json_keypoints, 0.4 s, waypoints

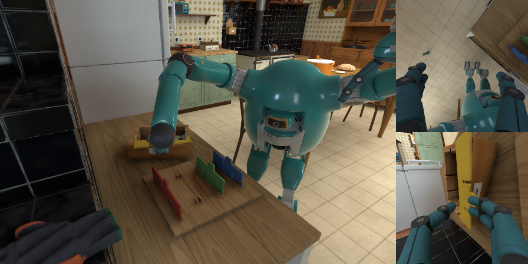R 470 -400 116, -69 -53 -50, 39 31 -87, 22, tips 0 -20 146, 12 19 146, -12 19 147. L 448 221 350, 0 0 -100, 0 -100 0, 126, tips 0 75 145, 12 -74 147, -12 -74 147. Camera 1078 41 512, -81 -38 -44, -42 91 0
{"right": {"points": [551.7, -336.7, 175.9, 461.2, -406.8, 134.3, 477.8, -393.7, 97.7], "thumb": [0.0, -20.4, 145.7], "index": [11.5, 18.8, 146.1], "middle": [-11.5, 19.1, 146.6]}, "left": {"points": [447.8, 221.4, 470.3, 448.0, 148.3, 350.3, 447.8, 294.4, 350.2], "thumb": [0.0, 75.1, 145.4], "index": [11.5, -74.1, 146.5], "middle": [-11.5, -74.1, 146.5]}}

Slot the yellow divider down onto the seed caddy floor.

{"right": {"points": [550.8, -338.4, 145.4, 460.5, -408.7, 103.5, 477.2, -395.5, 66.8], "thumb": [0.0, -20.6, 145.4], "index": [11.5, 19.1, 146.2], "middle": [-11.5, 19.2, 146.1]}, "left": {"points": [447.8, 221.6, 469.9, 447.9, 148.4, 350.0, 447.7, 294.5, 349.9]}}
